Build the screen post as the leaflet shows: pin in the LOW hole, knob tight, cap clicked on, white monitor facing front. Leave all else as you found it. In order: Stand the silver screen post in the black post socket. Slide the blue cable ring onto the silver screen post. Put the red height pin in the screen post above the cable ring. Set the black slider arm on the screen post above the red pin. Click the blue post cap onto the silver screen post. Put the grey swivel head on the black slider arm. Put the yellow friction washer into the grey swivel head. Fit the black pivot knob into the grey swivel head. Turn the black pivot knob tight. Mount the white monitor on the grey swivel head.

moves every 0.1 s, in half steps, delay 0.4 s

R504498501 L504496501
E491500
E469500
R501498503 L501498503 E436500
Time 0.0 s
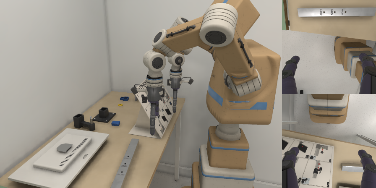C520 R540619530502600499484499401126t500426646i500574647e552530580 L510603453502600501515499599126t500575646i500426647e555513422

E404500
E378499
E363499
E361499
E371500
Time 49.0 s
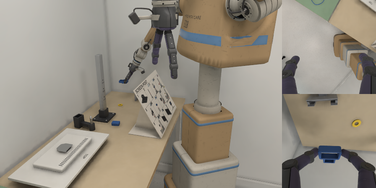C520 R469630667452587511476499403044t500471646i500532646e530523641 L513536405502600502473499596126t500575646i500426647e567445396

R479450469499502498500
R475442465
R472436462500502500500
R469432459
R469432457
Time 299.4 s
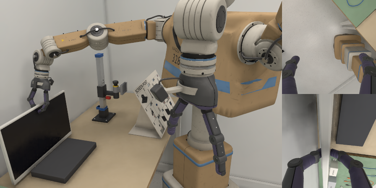C520 R382606491484596478595509472007t500484645i500508645e453530513 L523562350502600502453499588126t500575646i500426647e579472353

R508434501e500450498 L504450500e488458503
R510442501e502456496 L504452498e488458503
R510446499e502460496 L504456500e488460501
R508444501e502460496 L504458500e488460501
R508446501e502460494 L506460500e488462499
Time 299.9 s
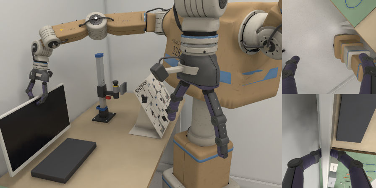C520 R382595492484596478595510472007t500484645i500508645e453519515 L523552350501600502453499588126t500575646i500426647e579464354

R510444501e502460494 L506458500e488460501
R510444501e502460494 L506458500e488460501
R510442501e502458496 L506454500e488460501
R510444501e502460494 L506456500e488462501
R508452501e502466494 L504464498e486464499
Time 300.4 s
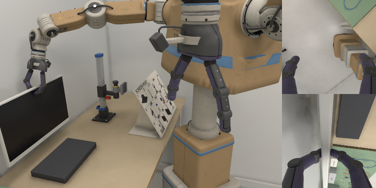C520 R382583492484596478595509472007t500484645i500508645e453507516 L522541350501600502453499588126t500575646i500426647e579453354

R508466501e501476492 L504478498e484472495
R510478499e499490492
Re499500492 L506498500
hold
hold
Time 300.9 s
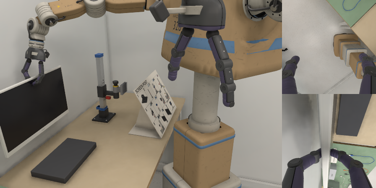C520 R382573492484596478595509472007t500484645i500508645e453496516 L523531350501600502453499588126t500575646i500426647e579442354

hold
R512484501
R514484499
R516484497500498502500
R522484493
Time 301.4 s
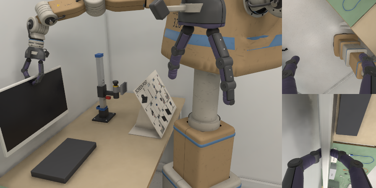C520 R382573492484596478595509472007t500484645i500508645e453494516 L523530350502600502453499588126t500575646i500426647e579440353

R527482490500498500500
R531482486500496500500e500498496
R535484484500494500500e500498502
R541486481500494500500e499492516
R545482477500494500500e499484520
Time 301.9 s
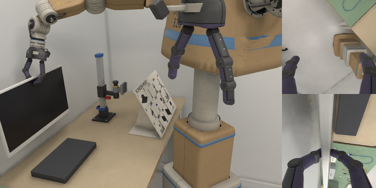C520 R383573491484596478596510472007t500484645i500508645e453492518 L523530350502600502453499588126t500575646i500426647e579440353

R549482475500492500500e499474522
R550480471500492500500
R552480471500492500500
R552480467498492500500
R552482467498492500500
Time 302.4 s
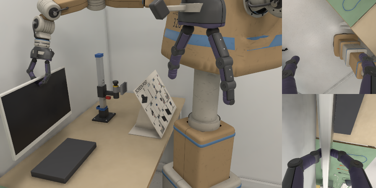C520 R392572485486596477597509478007t500484645i500508645e452489524 L523530350502600502453499588126t500575646i500426647e579440353

R550482467500490500500
R548482469500490500500
R548482469500492500500
R550482469500492500500
R552482467500492500500
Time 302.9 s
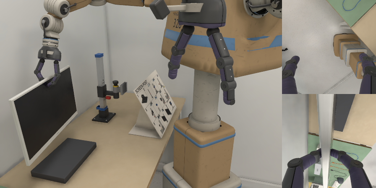C520 R404570477487596476598509484007t500484645i500507645e453485530 L523530350502600502453499588126t500575646i500426647e579440353

R552480467500492500500
R550480471500492500500
R544482473498492500500
R541484477498492500500
R535484480500494500500
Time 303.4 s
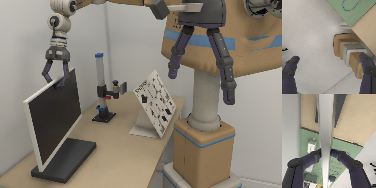C520 R417569467490596475599508493007t500484645i500507645e453484529 L523530350502600502453499588126t500575646i500426647e579440353

R531482484500496500500
R527484486500496500500
R523486489500496500500
R520486493500496502500
R514486497
